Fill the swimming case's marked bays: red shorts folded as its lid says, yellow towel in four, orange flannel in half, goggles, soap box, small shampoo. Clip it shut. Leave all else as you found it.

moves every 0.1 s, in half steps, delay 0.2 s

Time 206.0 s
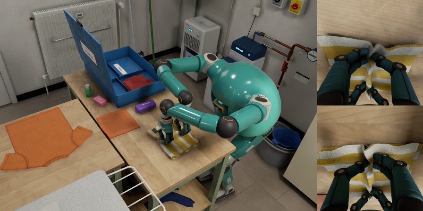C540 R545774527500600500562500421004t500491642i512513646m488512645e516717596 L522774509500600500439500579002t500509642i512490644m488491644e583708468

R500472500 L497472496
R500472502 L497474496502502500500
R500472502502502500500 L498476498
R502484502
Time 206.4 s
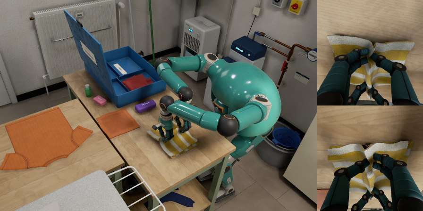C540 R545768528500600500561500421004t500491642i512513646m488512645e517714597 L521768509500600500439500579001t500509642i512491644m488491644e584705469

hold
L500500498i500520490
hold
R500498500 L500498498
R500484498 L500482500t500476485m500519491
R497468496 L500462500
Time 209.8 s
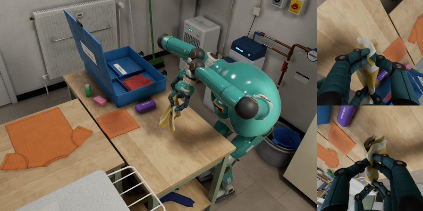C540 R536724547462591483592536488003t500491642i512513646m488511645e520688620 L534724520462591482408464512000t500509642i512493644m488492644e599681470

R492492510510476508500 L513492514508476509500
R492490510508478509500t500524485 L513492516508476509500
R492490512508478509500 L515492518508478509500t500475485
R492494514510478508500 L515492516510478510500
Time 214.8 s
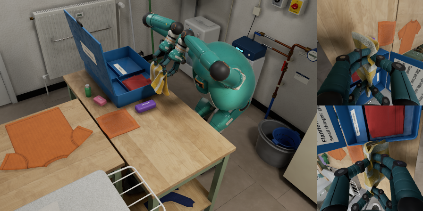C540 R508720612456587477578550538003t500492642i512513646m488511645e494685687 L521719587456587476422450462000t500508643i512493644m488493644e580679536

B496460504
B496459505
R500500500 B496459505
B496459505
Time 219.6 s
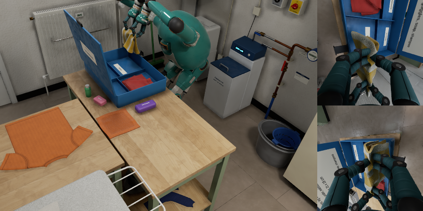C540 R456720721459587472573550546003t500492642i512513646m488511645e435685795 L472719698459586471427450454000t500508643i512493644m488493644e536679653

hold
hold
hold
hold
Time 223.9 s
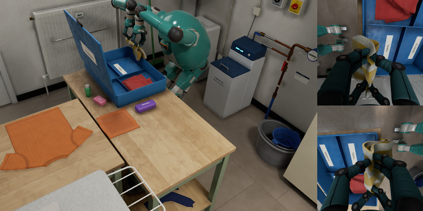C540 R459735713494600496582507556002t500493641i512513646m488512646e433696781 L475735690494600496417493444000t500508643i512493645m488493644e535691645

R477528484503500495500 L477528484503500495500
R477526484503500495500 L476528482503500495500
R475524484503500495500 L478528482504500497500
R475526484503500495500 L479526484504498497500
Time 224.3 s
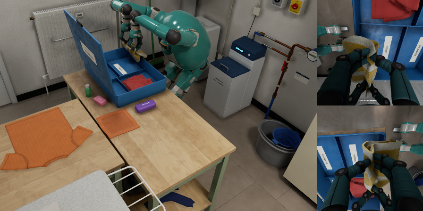C540 R454741709498600499583502556002t500493641i512513646m488512646e432700778 L470741686498600499417498444000t500508643i512493645m488493644e532695645

R479530486503500495500e499510494 L481528487503498495500
R483532487503500495500e499514492 L482534489503500495500
R486534488503500495500e497522492 L484536489503500495500
R486536490503500495500e497522492 L483536487503500495500
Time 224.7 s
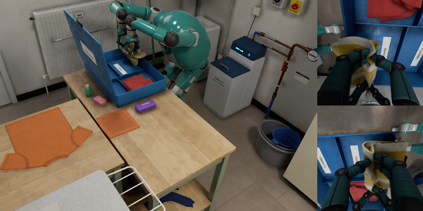C540 R449748706502600502583497556002t500494641i512513646m488512646e431704776 L465749683502600502417503444000t500508643i512493645m488493644e529699645

R484536491503500495500 L484534489503500495500
R486532490503500495500 L484532489503500495500
R491520494 L490520492m500520490
Rt500522487 L497506496
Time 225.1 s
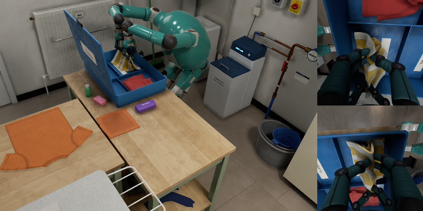C540 R447754704506600504583493556002t500494641i512514646m488512646e431708774 L463755681505600504417507444000t500508642i512492645m488493644e526703645

R500500500 L500500500
hold
hold
R509488504 L507488505
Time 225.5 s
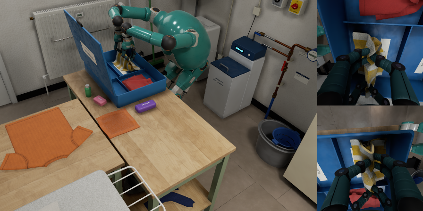C540 R446755704506600504583493556002t500494641i512514646m488512646e431709774 L462756681505600505417507444000t500508643i512492645m488493645e526704645

R516476507 L514478508
R518470509 L518470511i500521489
R516472509 L518470511
R516472509 L516472511
R518474509 L516476511
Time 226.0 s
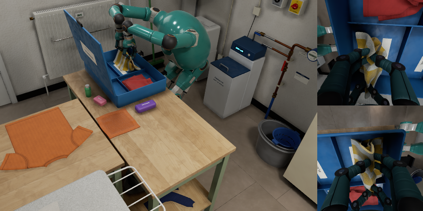C540 R449751705506600504583493556002t500494641i512514646m488512646e431706775 L465751682505600504417507444000t500508643i512492645m488493645e528701645

R521482513 L521482514500500498500
R523492516502500498500 L525490516502500498500
R526496518 L525496516502500498500
R526496518502500498500e499490508 L525496514501500496500
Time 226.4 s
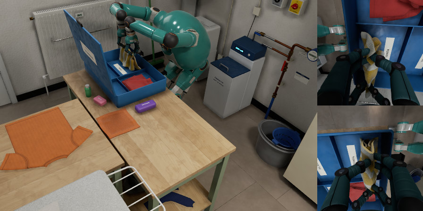C540 R453746708506600504583493556002t500494641i512514646m488512646e431704776 L469747685506600504417507444000t500508643i512492645m488493645e530699644

R527494515502500498500 L525494516
R527494515502498498500 L526494518502500498500
R526498518502498498500 L526494518
R524498518501500496500 L523494516502500498500
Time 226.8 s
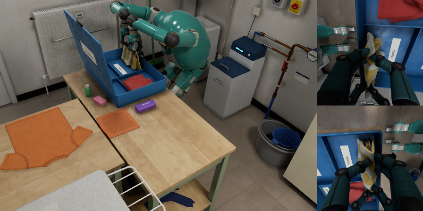C540 R459745711507600505583491556002t500494641i512514646m488512646e431703777 L475746689507600505417509445000t500508643i512492645m488493645e531698644

R516500511 L516496509
R505500503502500500500
L500500500
hold
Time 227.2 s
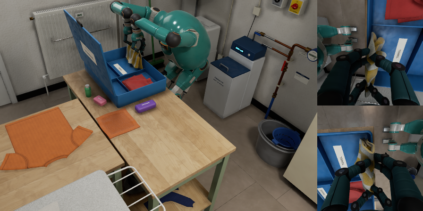C540 R463745714509599505582489556002t500494641i512514646m488512646e431703778 L479745691508599506417510445000t500508643i512492645m488493645e533697643

hold
hold
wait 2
R505472505493500507500 L505474505495498507500e513478504
R510446510489500516500 L510446510491498516500
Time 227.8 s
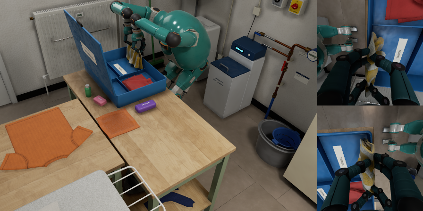C540 R463745714509599506582489556002t500494641i512514646m488512646e431703778 L478745691508599506417510445000t500508643i512492645m488493645e533698643

R515430514487500521500 L515430514487500521500
R515434514487500519500e515450518 L516434511487500519500
R517444517489500516500 L520444511489500516500
R522452520492500514500 L525454516490500512500
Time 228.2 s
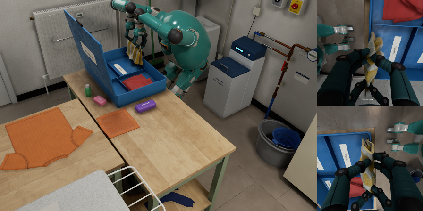C540 R465734716497600498583503556002t500494641i512514646m488512646e433694781 L480734693497600499417497444000t500508643i512493645m488493645e537690645

R528456519494500511500m500477488 L528458519492500512500
R530460521494500509500 L530462521494500509500
R537478526495500507500 L537478526495500507500
R544498531t500523486 L545498533
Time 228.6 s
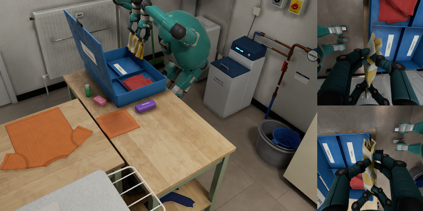C540 R470723720488599492582515555002t500493641i512513646m488512646e436687783 L485724696487599492418485445000t500508643i512493645m488493644e541684647

R549506534e508484509 L549508536
R547508534e508484509 L547512532e515486503
R528516519502500498500 L528518519502498498500
R509528503503500495500 L507526505503500495500
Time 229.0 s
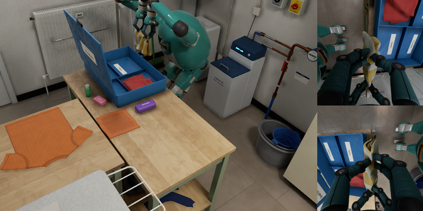C540 R479722726485598490582518555002t500493641i512513646m488512646e438683785 L495723703485598490418482445000t500508643i512493645m488493644e544681648

R497534496503500495500 L497534496503500493500
R493530495503498495500 L495532497503500495500
R484522489503498495500 L486522490504500497500
R474518480503500495500 L474514480504500497500
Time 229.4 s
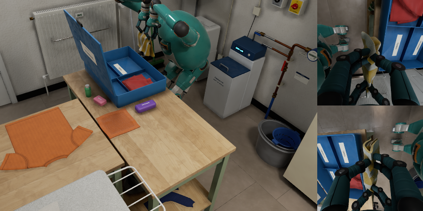C540 R481728727488599492582515555002t500493641i512513646m488512646e436686784 L497729704488599492418486445000t500508643i512493645m488493644e543683646

R467516475 L467512475503500495500
R467516475502500498500 L467514475
R472520481503500495500e492516499 L472520479502500498500
R477524484 L476524480504498497500
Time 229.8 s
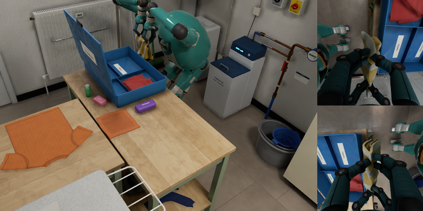C540 R475732723491599494582511556002t500493641i512513646m488512646e434691783 L491733700491599494417489445000t500508643i512493645m488493644e541687645

R479526484502500498500 L479526484504498497500
R479526484501500496500 L479528486501500496500
R479526484503500495500 L479530486501500496500
R479526486 L477528486502500498500
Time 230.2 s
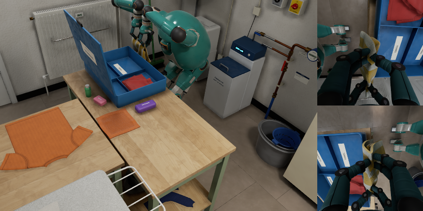C540 R471737719494600496583508556002t500493641i512513646m488512646e432695782 L487738697493600497418493444000t500508643i512493645m488493645e539691643

R477522484502500498500 L475524484504500497500
R475520484501500496500 L475520484e490510500
R475520484503500495500 L473518485502500498500e490506502
R475522484 L472518483501500496500
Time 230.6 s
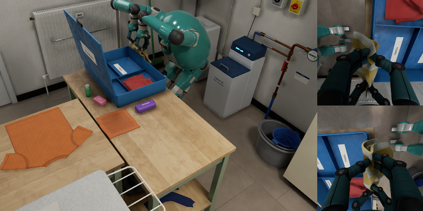C540 R466742716497600498583504556002t500494641i512514646m488512646e431699781 L482744694496600498417496444000t500508643i512493645m488493645e537694643

R472522483502500498500 L472520481503500495500
R472520483501498496500 L474520480
R474522482503498495500 L474522482502498498500
R477524484504500497500e499510494 L477526484503500495500
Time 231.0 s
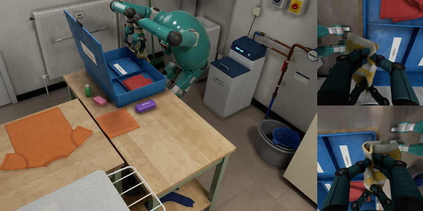C540 R460747713499600499583501556002t500494641i512514646m488512646e430703780 L476748690499600500417499444000t500508643i512493645m488493645e534697643

R477528486502500498500 L479526484503500495500
R475528488502500498500 L479526484
R477528488503500495500 L477526484502500498500
R479524486 L479524486501500496500
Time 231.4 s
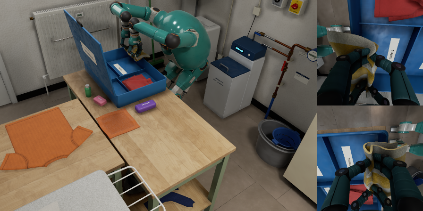C540 R455752709502600501583497556002t500494641i512513646m488512646e430706778 L471753686502600502417503444000t500508643i512493645m488493645e531701643

R486516490502500498500 L488516490502500498500
hold
hold
hold
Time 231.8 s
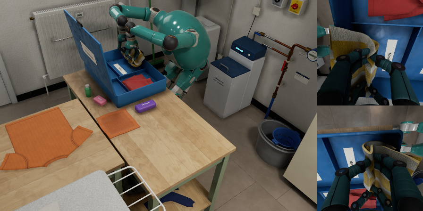C540 R452756707505600503583494556002t500494641i512514646m488512646e430709777 L467757684504600503417505444000t500508643i512493645m488493645e529703643

hold
hold
hold
hold
hold
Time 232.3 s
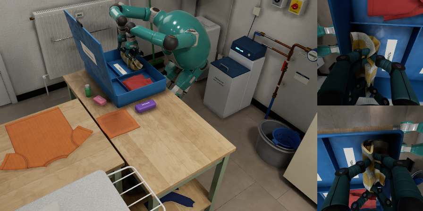C540 R452756707505600503583495556002t500494641i512514646m488512646e430709777 L467757684504600503417505444000t500508643i512493645m488493645e529703643

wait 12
R490508492502500498500 L488508492502500498500
R479516486503500495500 L479516484503500495500
R472520483503500495500 L472520479503498495500
R472518481503500495500 L472518481503498495500
R474516480503500495500 L474516482503500495500
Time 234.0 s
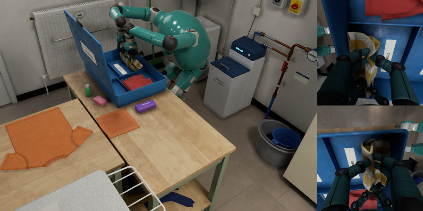C540 R449758705507600504583492556002t500494641i512514646m488512646e430711775 L465759682506600505417508445000t500508643i512493645m488493645e526705644

R474518480503500495500 L476516480503500495500
R476520482503500495500 L476516482503500495500
R477522484 L477518486501500496500t500475484
R479520486502500498500 L479518487501500496500
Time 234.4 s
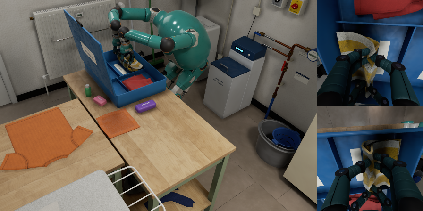C540 R444762701510599507582487556002t500494641i512514646m488512646e431714770 L459763678510599507418512444000t500508643i512493645m488493645e522708646

R479520486503500495500i500475487 L479520487
R481520485 L479520486504500497500
R483518487502500498500e509502480 L481520485503500495500
R486514490502500498500m500476488 L484518489
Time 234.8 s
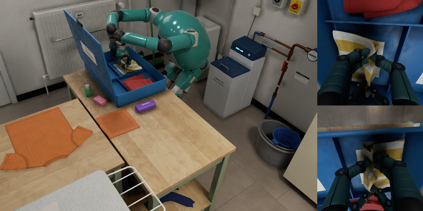C540 R439767697514599509582484555002t500494641i512514647m488512646e433717766 L454767675513599509418516445000t500508643i512492645m488493645e518711648

R486512492502500498500 L486516492502500498500
R486514492502500498500 L487514494502500498500
R486514490502500498500 L489514494
R484514493502500498500 L488516492502498498500
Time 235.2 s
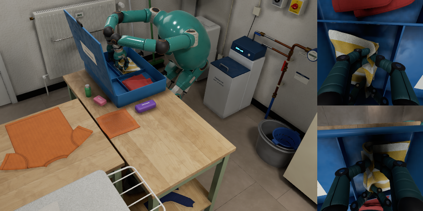C540 R436770696515598510581481555002t500494641i512514646m488512646e434718764 L451770673515598511418519445000t500508643i512492645m488493645e515714650

R485514495502500498500 L488516490
R489512496 L491512494
hold
hold
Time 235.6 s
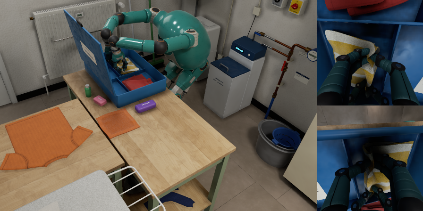C540 R433772694518598511581479555002t500494641i512514646m488512646e436720761 L449772671516598512419520445000t500508643i512492645m488493645e513715652

L500508498
R498502500t500520489i500477489m500478489 Lt500477486i500520490m500518491
R498500498t500516492i500480491m500481491 L498504498t500482490i500515492m500514493
R497496496500500502500t500515493i500481492m500482492 L497502496498500500500t500485492i500513494m500511494
R497494496498500502500t500509496i500486494m500487494 L497500496498500502500t500490496i500509497m500507497
R500494498498500502500t500497501i500496497m500497498 L500498498498500502500t500501500i500499499m500498500
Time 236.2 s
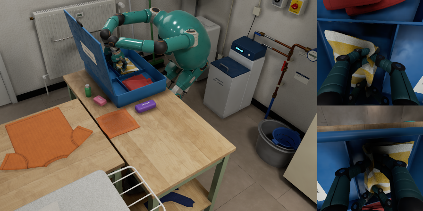C540 R433772694517598511581479555002t500494641i512514647m488512646e436720761 L448772671516598512419520445000t500508643i512492645m488493645e512715652

R502494498498500502500t500488504i500503500m500505500 L500496498498500502500t500510502i500491501m500490501
R502492498499500504500t500488504 L497494496497500505500t500509502i500493501m500492501
R500492498497500505500t500486503i500507500m500509501 L497492496497500505500t500513502i500488501m500487502
R500492500497500505500t500493501i500505500m500505500 L498490498497500505500t500507501m500492501
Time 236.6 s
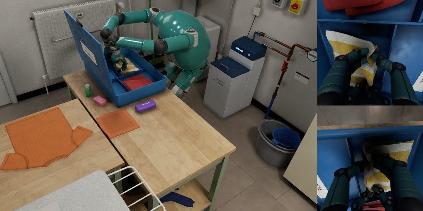C540 R433770693515598510581482555015t500484645i512516647m488516646e436719761 L448771671514598510418518445013t500516645i512485646m488486646e513715651

R498492500497500505500t500494500i500506500m500506500 L498490500497500505500t500506500i500492500m500493500
R498492498495500505500t500498500m500503500 L500490500497500505500t500503500m500496500
R498490498495500505500t500497500i500505500m500505500 L500492500497500505500t500504500i500497500m500496500
R498488500497500505500t500497500 L500490500497500507500t500504500i500498500
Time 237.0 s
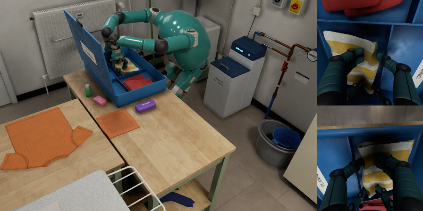C540 R432769693511599507582487556030t500475646i512523647m488523647e435717763 L448769670511599508418514444031t500524645i512476646m488477646e514713651

R503478506497500507500m500503500 L505478503495500507500
R508466509495500507500t500498500i500502500m500502500 L511464504495500507500i500498500m500498500
R512460510495500507500 L512458510495500507500e521466494
R512460510495500507500t500498500i500502500m500502500 L512460512495500507500t500501500e519470494
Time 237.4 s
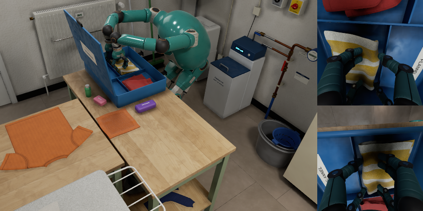C540 R433765694507600505582491556036t500473646i512526647m488526647e434714766 L448766671507600505417509444037t500528645i512474646m488474646e517710649

R516460509495500507500i500501500 L512460512495500507500i500499500m500499500e517476495
R514462510495500507500m500501500 L512462508495500507500e517478495
R509476506497500505500 L507476505497500505500
hold
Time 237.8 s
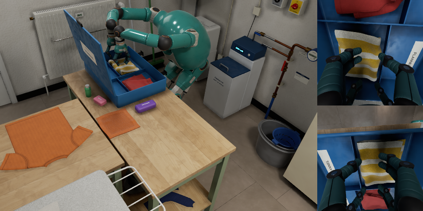C540 R435757696502600501583498556039t500471646i512528647m488528647e433710770 L451757673501600502417502444039t500528645i512473647m488473647e521704648

hold
hold
R492512499t500505500i500496500m500496500 L499512494t500496500i500504500m500504500
R486524501t500507498i500495499m500495499 L498522488t500496499i500503499m500503499
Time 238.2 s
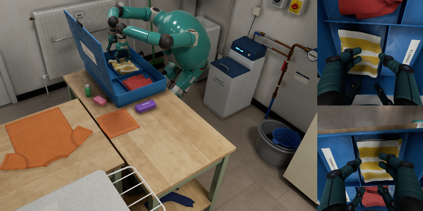C540 R436754696500600500583500556040t500471646i512528647m488528647e433709770 L451755673500600501417500444039t500529645i512472647m488472647e521703648

R482530501t500504500i500497500m500497500 L495528485t500485495i500511497m500511497
R482528501t500505500i500491500m500492500 L493530485t500494500i500506500m500506500
R482528503i500495500m500490500e495510505 L493530485t500498501i500501501m500501501
R482528503t500505500i500495500m500495500e496504503 L493528485t500494499i500505499m500505499
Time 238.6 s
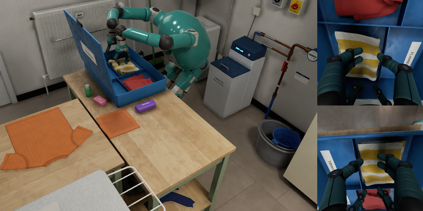C540 R433760696500600500583500556029t500477646i512522647m488523647e432712771 L450760670500600501417500444021t500518643i512480645m488480645e521706647

R488524502t500505500i500495500m500495500e496506503 L496526491t500500501i500501501m500502501
R496520501t500505500i500495500e496512501 L497522496t500498501i500503501m500503501
R500520500t500507497i500495498m500494498e496512501 L500520500t500499502i500502501m500502501
R502522502t500512496i500491497m500490497 L502522502t500497501i500504500m500504500
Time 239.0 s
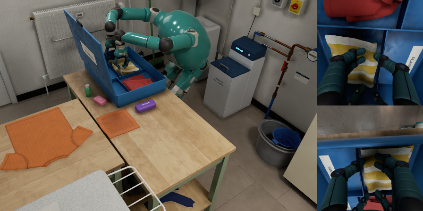C540 R430765697500600500583500556017t500482646i512516647m488516647e431714771 L449765668500600501417500444018t500517644i512482646m488482646e521709646

R500522502t500501500i500499500m500499500 L502520500t500496499i500504499m500504499
R500518502t500502500i500497500m500498500 L502518500t500488495i500510497m500510497
R500512500t500495503i500503502m500504502 L500512500t500482491i500514494m500514494
Rt500497502 Lt500488494i500510496m500510496
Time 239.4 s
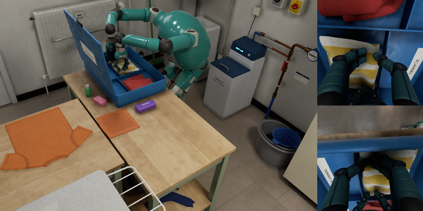C540 R430769697500600500583500556004t500489644i512511645m488510645e430716772 L450770668500600501417500444010t500513645i512486646m488486646e521711646

Lt500496499i500503500m500505499
Lt500501502i500498502m500503500
Rt500499500 Lt500502502i500497502m500501500
Lt500503502i500497502m500500501
R500502500 L502502500t500503502
